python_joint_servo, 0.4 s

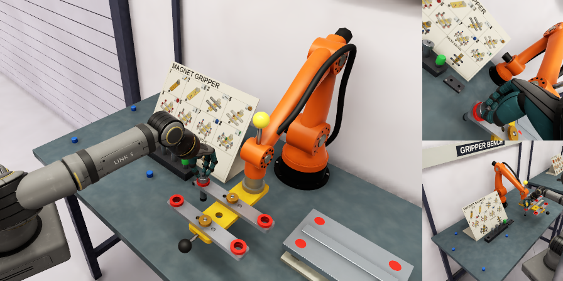R joints -98 -61 -87 90 -62 56 1, 538 -172 189, 0 -2 -100, 99 15 -1, 12, tips 13 26 104, 17 50 106, 4 52 106. Torso joints 554. Base. Camera 214 -746 782, 42 69 -60, 86 -51 1
arm.servo_j([-1.715, -1.058, -1.516, 1.565, -1.088, 0.982, 0.023])
arm.gripper.move(0.012)
arm.move_thumb(0.013, 0.026, 0.104)
arm.move_index(0.017, 0.050, 0.106)
arm.move_middle(0.004, 0.052, 0.106)
torso.move(0.554)
base.move(0.000, 0.000, 0.000)

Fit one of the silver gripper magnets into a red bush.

arm.servo_j([-1.712, -1.060, -1.518, 1.569, -1.089, 0.979, 0.024])
arm.gripper.move(0.002)
arm.move_thumb(0.013, 0.033, 0.103)
arm.move_index(0.018, 0.045, 0.104)
arm.move_middle(0.004, 0.048, 0.104)
